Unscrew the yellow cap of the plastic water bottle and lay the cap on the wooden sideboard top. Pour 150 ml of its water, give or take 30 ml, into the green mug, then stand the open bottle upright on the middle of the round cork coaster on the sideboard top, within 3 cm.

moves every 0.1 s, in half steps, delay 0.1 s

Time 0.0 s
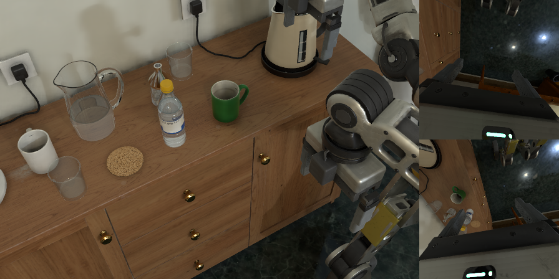C550 R539649442500600500549500413110e573620500 L538657356500600500549500413110e590623311

hold
R496502501500510500500 L497504503504498499500
R487506503500524500500 L494512508509494498500
R475512508500548500500 L486524514515488496500
R462518511500574500500 L477534522523482493500
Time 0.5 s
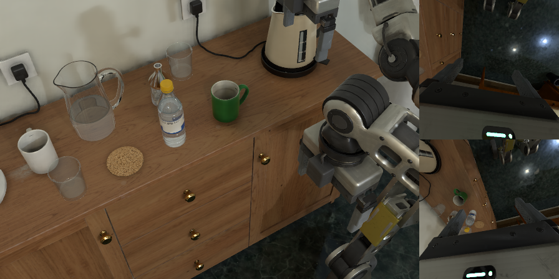C550 R537650442500600500537500407110e573620499 L537658357501600505552503415110e590624310

R453522513500590500500e518470485 L471542527530476493500
R449526514501600502500e520462478 L468544530535474492500
R449526514501604502500e514464473 L468544530535474492500
R448526515500604500500e498476476 L468544530535476492500
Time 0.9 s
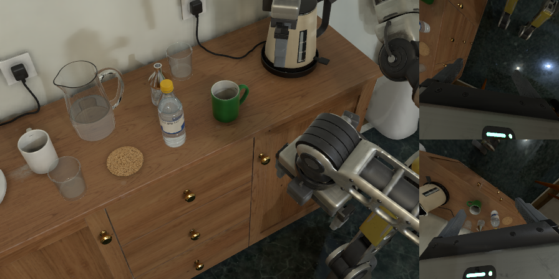C550 R527655445500600500468500405110e577614496 L530668363505596528567518428110e586632309

R448524515500604500500e484488484 L466544531535476492500
R448526515501604502500e474498491 L465544530535474492500
R448526515500604503500e472502492 L466544528535474492500
R448526515500604503500e474498488 L466542528535474492500
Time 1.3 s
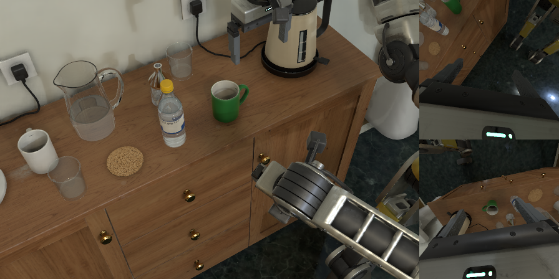C550 R515660449501600500410501457110e573610492 L523677370503585553580529448110e583644306

R448526515500604500500e470502489 L465542530535474492500
R449526514500604500500e470498483 L464542528535474492500
R446526514501604502500e469500485 L464542528535474492500
R448524515501604502500e468498480 L465540527533474493500
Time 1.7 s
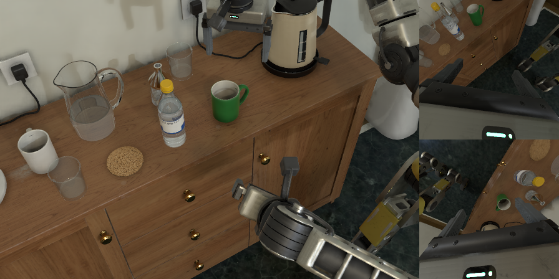C550 R504666452501600500406501534110e567610489 L515687376496568573591533474110e582657305

R448526515500604503500e469500479 L465540527533474493500
R449526514501604502500e466502479 L464540525535476492500
R449524514500604500500e465500474 L464540525535476492500
R446526514498604501500e464506478 L461540525535474492500
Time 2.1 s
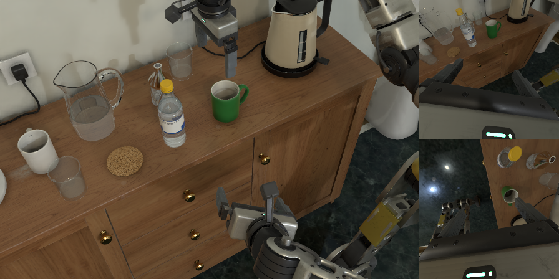C550 R492672456501600500458500591110e559611485 L507696382485548587595530500110e582671306

R448526515501604502500e462506474 L462540524535474492500
R448526515501604502494e461512478 L462540524535474492500
R449526514501604502500e461514475 L463542521535474492500
R448526515500604503494 L461540522533474493500
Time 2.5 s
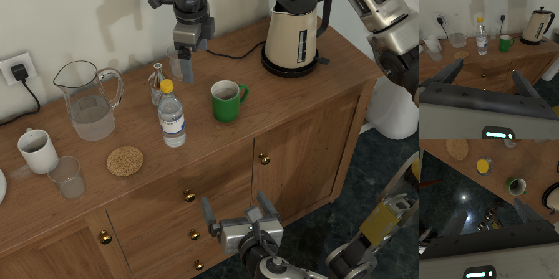C550 R481678459500600500536500593104e551612479 L499704387470525592595520526110e583685311

R446524514501604502500e459518470 L463538521533474493500
R446524514500604500494e457526471 L464538520532476491500
R450526516498598501500 L469534516528480492500
R455524512501590502494 L478524511520484496500
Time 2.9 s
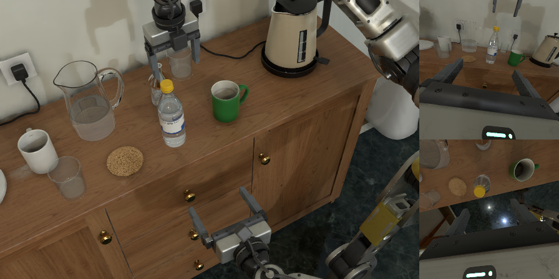C550 R469683463500600500592500540091e541616472 L491713392454506589589505546110e585698322

R465520508501570502500 L488512505512490498500
R478518505500544500494
R490514503498522501500 L498500501
R496508501500508500494
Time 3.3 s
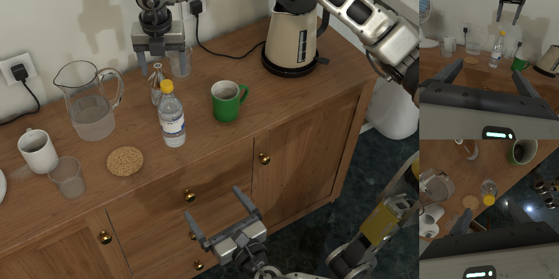C550 R463688464501600500600499496079e534621466 L489716393449500586586500551110e586702328

hold
R500502500500500500494
hold
R501500502500500500494
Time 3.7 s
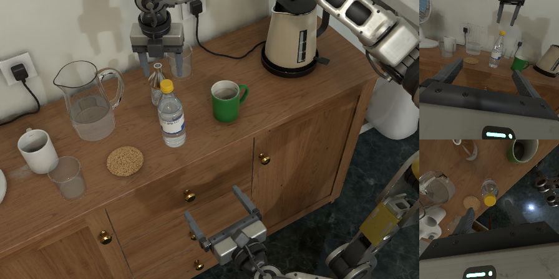C550 R462689464500600500600500494067e533622466 L489716393449500586586500551110e585702328

hold
R500500500500498500493
hold
hold
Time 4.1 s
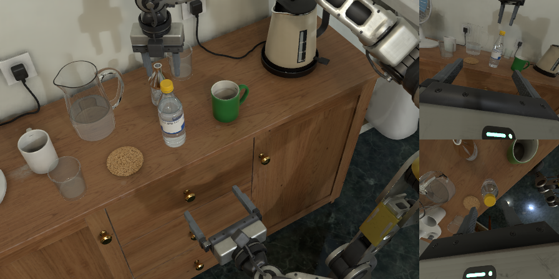C550 R462688465500600500600500494054e534622466 L489715393449500586586500551110e586702328

R500506500
R501514502
R503524500
R503532500
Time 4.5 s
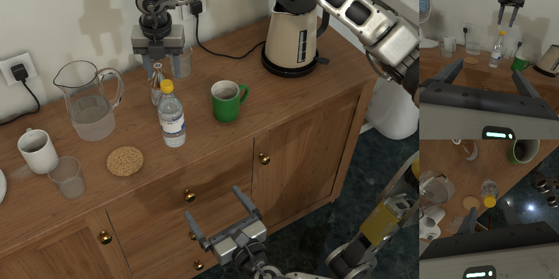C550 R463690465500600500600500494054e533622466 L489715393449500586586500551110e586702328

R501534502
R501532502
R501522502
R500512500
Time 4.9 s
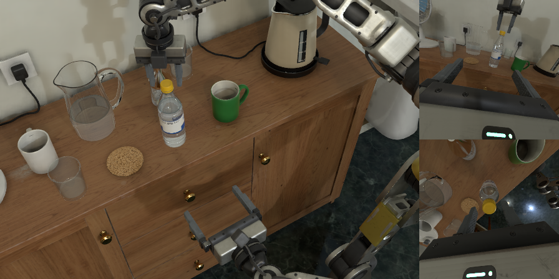C550 R463698465500600500600500494054e533624467 L489716393449500586586500551110e586702328

hold
hold
R500500500500500500460
R501500502500500500460
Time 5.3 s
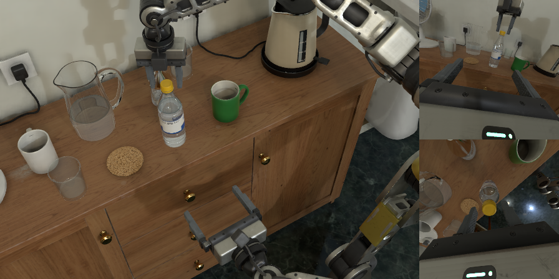C550 R463699465500600500600500494054e532624467 L489716393449500586586500551110e586702328

R500500500500500500460
R500500500500500500490
R500500500500500500490
R500500500500500500490
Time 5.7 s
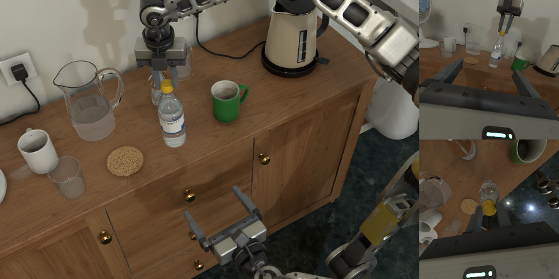C550 R463699465500600500600500494030e532624467 L489716393449500586586500551110e586702328

hold
hold
hold
hold
R500490500
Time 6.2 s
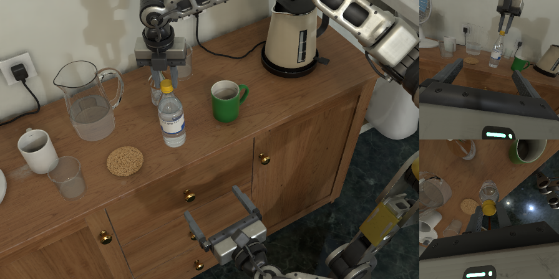C550 R463699465500600500600500494030e532624467 L489715393449500586586500551110e586702328

R502478499
R504458492
R507446481e513482502
R514448457e515484508
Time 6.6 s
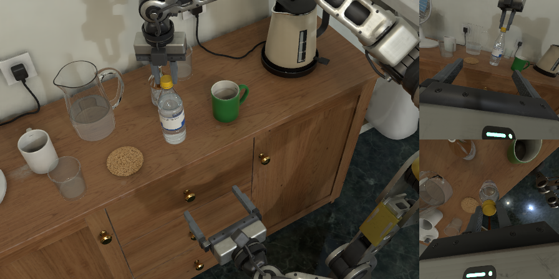C550 R464693464500600500600500494030e533622467 L489716393449500586586500551110e586702328

R520458434e515482506
R526468413e513482500
R532472402e509488498
R534474398e502496496
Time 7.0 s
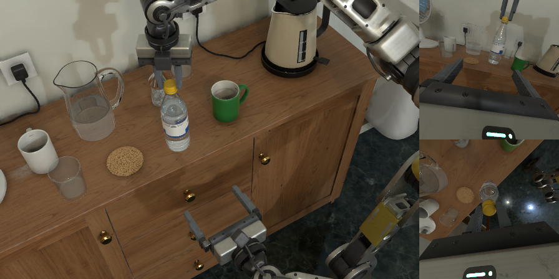C550 R468685448500600500600500494030e536618468 L489715393449500586586500551110e585702328

R533476399e495502491
R533476399e488506486
R533476399e486506478
R533476399e484502469
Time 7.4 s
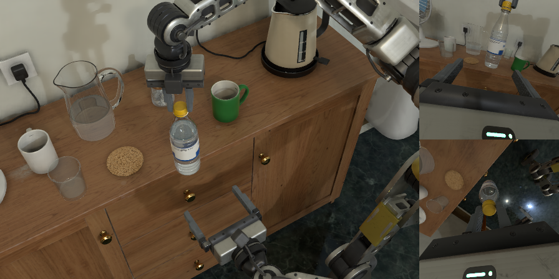C550 R475680426500600500600500494030e536618465 L489716393449500586586500551110e586702328

R532478402e486500462
R533480412e487502463
R531486425e490500467
R529492439e495494470
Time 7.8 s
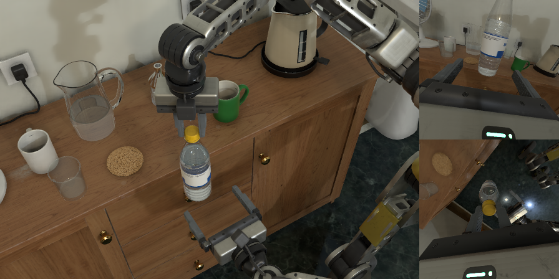C550 R482676405500600500600500494030e533619458 L489716393449500586586500551110e586702328

R530496449e496496477 L501500502500500500494
R529498454e498498479
R526496457e499494477 L500500500500500500494
R523496462e499496480
